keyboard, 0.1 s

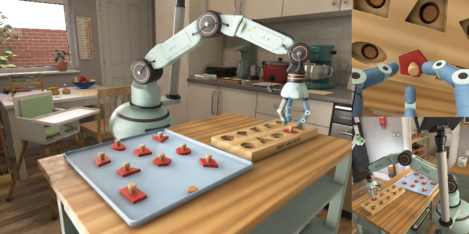R 441 265 920, 0 100 0, 93 0 36, 39, tips 0 -28 146, 24 14 146, -24 14 147. Base. Camera 1224, 0 26 97, 100 0 0

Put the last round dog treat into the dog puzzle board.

> a16 r3 s13 e3
